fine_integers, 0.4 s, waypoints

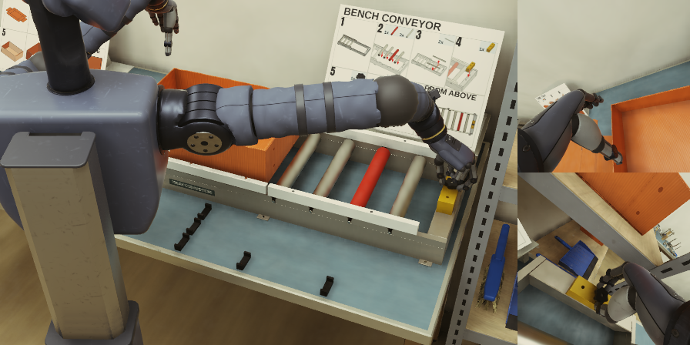R 288 -758 119, 0 0 -100, -38 -92 0, 24, tips 13 26 124, 25 65 126, 6 66 125, -10 42 57, -22 41 51. L 587 -86 334, 0 0 -100, -100 0 0, 96, tips 15 12 123, 21 -106 124, 4 -106 125, -13 -107 122, -28 -104 102. Base. Camera -959 -361 1132, 78 3 -62, 3 -100 -2
28815,-75849,11932,30784,-6143,15,2440,1347,2594,12399,2537,6477,12558,614,6591,12504,-1023,4155,5667,-2166,4146,5125,58726,-8563,33383,-22212,22214,13,9600,1503,1198,12309,2111,-10565,12424,398,-10619,12530,-1256,-10690,12154,-2815,-10436,10223,0,0,0

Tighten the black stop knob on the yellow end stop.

28777,-75800,11994,30610,-6935,20,956,2094,6509,10643,2033,4277,11708,552,4702,11660,-1019,4264,5558,-2107,4093,5156,58720,-8523,33387,-22213,22215,4,9600,1504,1196,12309,2111,-10564,12424,399,-10617,12531,-1256,-10692,12153,-2814,-10435,10223,-3,-1,-6
